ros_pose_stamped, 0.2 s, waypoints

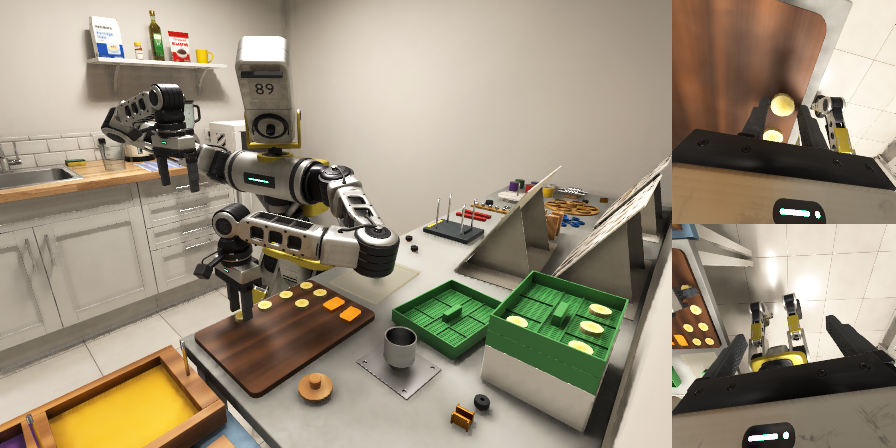R 281 -111 262, 0 0 -100, 0 -100 0, 110. L 360 171 33, 0 0 -100, -18 -98 0, 40. Base. Camera 809 716 486, -78 -51 -35, -55 83 0
right_pose: {position: {x: 0.2810, y: -0.1109, z: 0.2617}, orientation: {x: -1.000, y: 0.000, z: 0.000, w: 0.000}}
right_gripper: {position: 0.1100}
left_pose: {position: {x: 0.3600, y: 0.1710, z: 0.0328}, orientation: {x: 0.996, y: -0.093, z: 0.002, w: 0.000}}
left_gripper: {position: 0.0405}
base: {forward: 0.0000, left: 0.0000, turn_left: 0.000}

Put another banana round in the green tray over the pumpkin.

left_pose: {position: {x: 0.3607, y: 0.1716, z: 0.0278}, orientation: {x: 0.996, y: -0.092, z: 0.002, w: 0.001}}
